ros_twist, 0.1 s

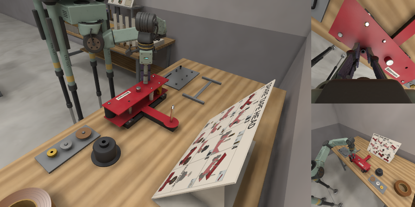R 633 32 108, -1 2 -100, 77 -64 -1, 18. Base. Camera 1178 -444 522, -56 56 -61, 68 73 5

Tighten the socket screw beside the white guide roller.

twist: {linear: {x: -0.001, y: 0.003, z: 0.000}, angular: {x: -0.02, y: -0.02, z: 1.13}}
gripper: {position: 0.018}
cmd_vel: {linear: {x: 0.000, y: 0.000}, angular: {z: 0.00}}
